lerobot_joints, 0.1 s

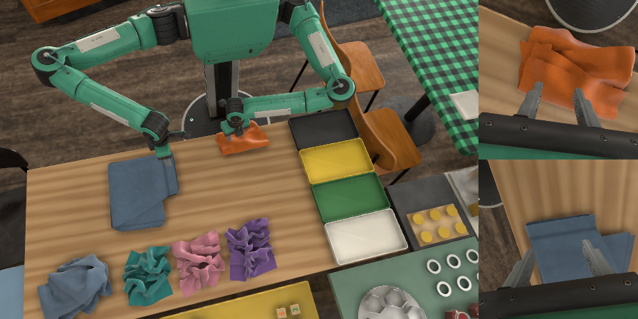R joints 113 67 -118 121 -86 80 -38, 479 -340 188, 0 0 -100, 100 0 0, 70. L joints 85 10 -105 112 -101 78 -65, 402 -55 68, 0 1 -100, -19 98 1, 46. Torso joints 646. Base. Camera 1034 -239 1293, -39 13 -91, 25 97 3
{"right_j1.pos": 112.6, "right_j2.pos": 67.1, "right_j3.pos": -117.8, "right_j4.pos": 121.1, "right_j5.pos": -86.2, "right_j6.pos": 79.6, "right_j7.pos": -38.4, "right_grip.pos": 64, "left_j1.pos": 84.6, "left_j2.pos": 9.8, "left_j3.pos": -105.2, "left_j4.pos": 111.7, "left_j5.pos": -101.1, "left_j6.pos": 77.7, "left_j7.pos": -65.3, "left_grip.pos": 42, "t1.pos": 645.8, "forward.pos": 0.0, "left.pos": 0.0, "turn_left.pos": 0.0}

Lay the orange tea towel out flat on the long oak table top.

{"right_j1.pos": 113.3, "right_j2.pos": 69.9, "right_j3.pos": -118.1, "right_j4.pos": 120.6, "right_j5.pos": -86.5, "right_j6.pos": 80.8, "right_j7.pos": -41.5, "right_grip.pos": 64, "left_j1.pos": 83.7, "left_j2.pos": 5.8, "left_j3.pos": -105.8, "left_j4.pos": 108.6, "left_j5.pos": -101.5, "left_j6.pos": 76.8, "left_j7.pos": -72.5, "left_grip.pos": 42, "t1.pos": 645.9, "forward.pos": 0.0, "left.pos": 0.0, "turn_left.pos": 0.0}
